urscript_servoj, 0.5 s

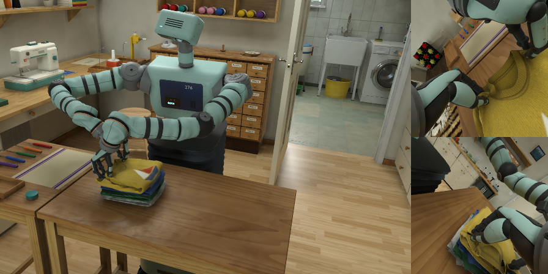R joints 61 70 -55 116 129 -56 -34, 428 -118 88, 0 23 -97, -4 97 23, 0, tips 12 32 106, 18 42 105, 2 42 106. L joints 89 7 -49 50 103 -95 -5, 556 -114 82, -1 22 -97, -3 97 22, 0, tips 13 -31 105, 16 -43 105, 4 -45 105. Torso joints 189. Base. Camera 1472 443 689, -89 -22 -40, -26 96 5
servoj([1.0726, 1.2228, -0.9513, 2.0262, 2.2577, -0.9823, -0.5869]) # right
rq_move(255) # right
set_thumb([0.012, 0.032, 0.106]) # right
set_index([0.018, 0.042, 0.105]) # right
set_middle([0.002, 0.042, 0.106]) # right
servoj([1.5480, 0.1181, -0.8487, 0.8803, 1.7952, -1.6564, -0.0922]) # left
rq_move(255) # left
set_thumb([0.013, -0.031, 0.105]) # left
set_index([0.016, -0.043, 0.105]) # left
set_middle([0.004, -0.045, 0.105]) # left
set_torso([0.189])
set_base([0.000, 0.000, 0.0000])

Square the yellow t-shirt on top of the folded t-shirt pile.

servoj([1.0820, 1.2360, -0.9421, 2.0314, 2.2781, -0.9936, -0.5805]) # right
rq_move(158) # right
set_thumb([0.013, 0.018, 0.105]) # right
set_index([0.018, 0.061, 0.106]) # right
set_middle([0.003, 0.061, 0.105]) # right
servoj([1.5661, 0.1142, -0.8426, 0.8684, 1.8065, -1.6687, -0.0861]) # left
rq_move(158) # left
set_thumb([0.013, -0.017, 0.105]) # left
set_index([0.018, -0.061, 0.106]) # left
set_middle([0.003, -0.062, 0.105]) # left
